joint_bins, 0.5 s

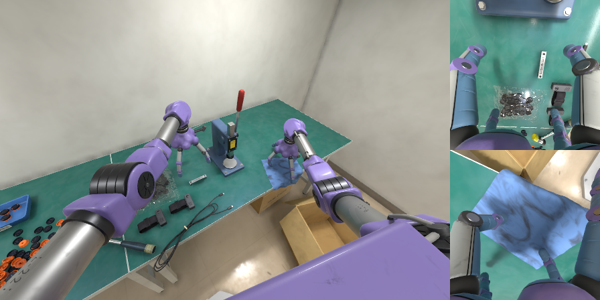R joints 35 29 50 58 -108 -63, 633 -571 18, 1 0 -100, 18 98 0, 102, tips 0 -62 179, 146 0 157, 1 60 179, -146 0 157. L joints 68 -23 17 25 -105 116, 736 -40 148, 0 0 -100, -49 -87 0, 195, tips 0 110 179, 110 0 179, 0 -110 179, -110 0 179. Camera 97 -26 784, 68 -23 -69, -32 -95 0

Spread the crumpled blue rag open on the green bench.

168 114 70 91 160 109 138 128 128 128 128 128 128 127 129 128 128 128 128 128 128 128 128 128 128 255 128 128 128 128 128 128 128 128 128 128 128 128
